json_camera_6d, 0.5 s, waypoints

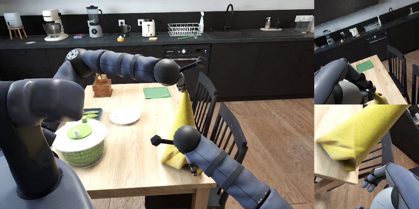R 135 215 725, 18 89 43, 34 -46 82, 34, tips 15 22 124, 24 72 125, 6 71 125, -10 40 67, -21 39 60. L 94 -63 795, 34 57 75, 13 76 -64, 0, tips 14 -41 125, 24 -50 126, 5 -47 126, -10 -43 56, -22 -41 51. Camera 1488, -1 -87 -49
{"right": {"position": [0.135, 0.215, 0.725], "rotation": [-0.923, 0.001, 0.384, 0.340, -0.463, 0.818], "gripper": 0.034, "thumb": [0.015, 0.022, 0.124], "index": [0.024, 0.072, 0.125], "middle": [0.006, 0.071, 0.125], "ring": [-0.010, 0.040, 0.067], "little": [-0.021, 0.039, 0.060]}, "left": {"position": [0.094, -0.063, 0.795], "rotation": [0.930, -0.315, -0.188, 0.128, 0.759, -0.638], "gripper": 0.000, "thumb": [0.014, -0.041, 0.125], "index": [0.024, -0.050, 0.126], "middle": [0.005, -0.047, 0.126], "ring": [-0.010, -0.043, 0.056], "little": [-0.022, -0.041, 0.051]}}

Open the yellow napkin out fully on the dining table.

{"right": {"position": [0.135, 0.215, 0.725], "rotation": [-0.923, 0.001, 0.384, 0.340, -0.463, 0.818], "gripper": 0.035, "thumb": [0.015, 0.022, 0.124], "index": [0.024, 0.072, 0.125], "middle": [0.006, 0.071, 0.125], "ring": [-0.010, 0.040, 0.067], "little": [-0.021, 0.039, 0.060]}, "left": {"position": [0.094, -0.063, 0.795], "rotation": [0.930, -0.315, -0.187, 0.128, 0.759, -0.639], "gripper": 0.000, "thumb": [0.016, -0.058, 0.119], "index": [0.022, -0.041, 0.123], "middle": [0.005, -0.040, 0.122], "ring": [-0.010, -0.043, 0.056], "little": [-0.021, -0.041, 0.052]}}
